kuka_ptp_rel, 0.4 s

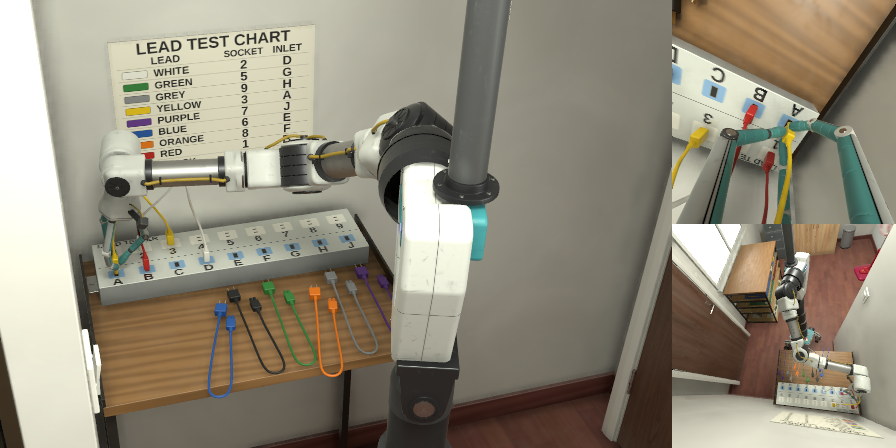R joints 39 46 -37 71 47 -83 -7, 625 -539 904, 13 -12 -98, 95 29 9, 10, tips 0 -2 197, 14 7 198, -14 7 198. Torso joints 519. Base. Camera 118 1087 2116, 2 -83 -56, -100 -5 3

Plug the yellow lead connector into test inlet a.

PTP_REL {A1 -0.27, A2 -0.01, A3 0.01, A4 0.17, A5 -0.08, A6 0.14, A7 0.17}
GRIP(0.0)
